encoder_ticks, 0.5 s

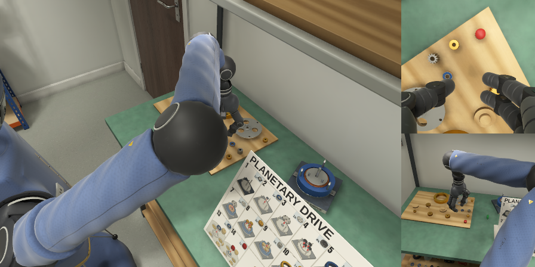R joints 138 25 -121 104 -73 39 16, 720 -112 86, 0 -1 -100, -84 54 -1, 39, tips 0 -31 177, 15 30 178, -15 30 178. Torso joints 340. Base. Camera 293 -747 844, 34 62 -71, 87 -49 -2
3622,2332,667,3231,1222,2492,2227,39,0,-31,177,15,30,178,-15,30,178,340,0,0,2048

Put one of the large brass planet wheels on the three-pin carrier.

3603,2304,720,3271,1246,2483,2316,40,0,-32,176,15,31,178,-15,31,178,340,0,0,2048
